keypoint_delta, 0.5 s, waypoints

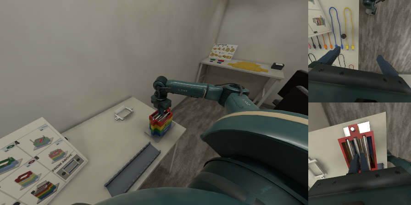R 43 438 464, 5 100 5, 75 0 -67, 7. L -431 354 -274, 0 100 0, 58 0 -81, 110. Base. Head -36 37. Camera 582, 0 61 80, 100 0 0

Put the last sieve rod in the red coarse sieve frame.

R506503503497501488487501496 L500500500 B500500500
